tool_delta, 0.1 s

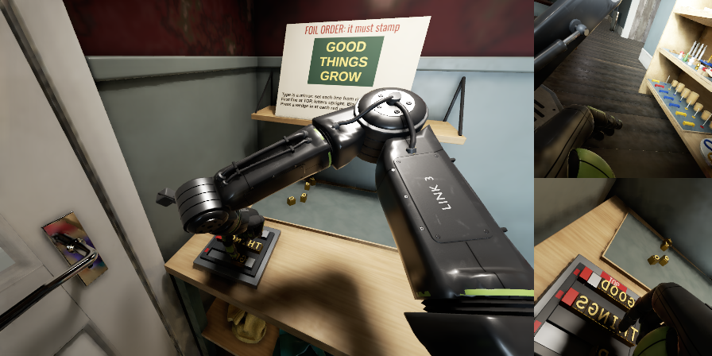R -64 381 336, 0 100 0, 40 0 92, 19, tips 15 22 124, 15 70 126, 7 42 67, -10 40 60, -21 39 54. L -305 899 -331, -18 56 -81, -96 7 26, 96, tips 15 12 123, 21 -106 124, 4 -106 125, -13 -107 122, -28 -104 102. Base. Head -26 31. Camera 1299, 0 51 86, 100 0 0

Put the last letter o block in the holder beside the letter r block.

R490551491500500515499t500501500i500501500m499501506r500500503l500500502 L500500500500500500500 B500500500
